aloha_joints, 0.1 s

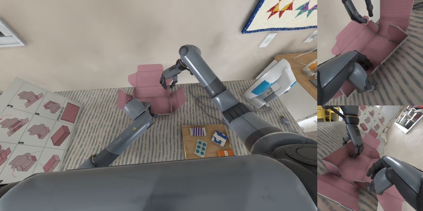R joints 36 25 -23 82 72 -89 -53, 574 -102 1005, -12 1 -99, 4 100 1, 18, tips 17 30 123, 25 64 124, 6 65 124, -14 66 121. L joints 2 19 -47 115 -4 -79 41, 428 41 928, -14 1 -99, -97 19 14, 48, tips 17 -15 123, 27 -79 125, 6 -80 124, -15 -79 121. Torso joints 813. Base. Head -5 59. Camera 115 -6 1552, 51 -4 -86, -8 -100 0
[0.026, 0.339, -0.821, 2.009, -0.066, -1.371, 0.713, 0.50, 0.017, -0.015, 0.123, 0.027, -0.079, 0.125, 0.006, -0.080, 0.124, -0.015, -0.079, 0.121, 0.636, 0.438, -0.402, 1.424, 1.263, -1.555, -0.918, 0.19, 0.017, 0.030, 0.123, 0.025, 0.064, 0.124, 0.006, 0.065, 0.124, -0.014, 0.066, 0.121, 0.813, 0.000, 0.000, 0.000, -0.079, 1.032]

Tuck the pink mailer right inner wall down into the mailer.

[0.031, 0.335, -0.823, 1.979, -0.044, -1.384, 0.707, 0.50, 0.017, -0.016, 0.123, 0.027, -0.076, 0.126, 0.006, -0.081, 0.125, -0.016, -0.079, 0.121, 0.635, 0.419, -0.420, 1.356, 1.251, -1.516, -0.970, 0.17, 0.017, 0.028, 0.124, 0.025, 0.065, 0.124, 0.006, 0.065, 0.125, -0.014, 0.066, 0.121, 0.813, 0.000, 0.000, 0.000, -0.077, 1.031]
